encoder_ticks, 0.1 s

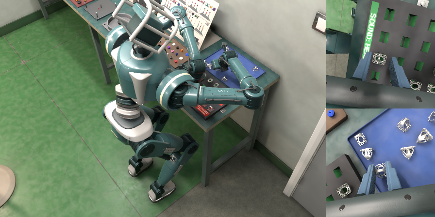R joints 90 48 -98 115 -91 48 -1, 444 -70 43, 19 53 -83, 93 -38 -3, 20. L joints 105 -18 -99 100 -70 86 24, 216 -107 53, -3 24 -97, 100 1 -3, 36. Torso joints 266. Base. Camera -522 -972 1343, 34 52 -78, 79 -61 -7
3068,2594,930,3355,1010,2599,2034,20,3243,1840,920,3186,1249,3028,2324,36,266,0,0,2048

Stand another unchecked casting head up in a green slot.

3086,2637,959,3355,1133,2579,2095,16,3283,1933,966,3278,1211,2983,2398,36,265,0,0,2048
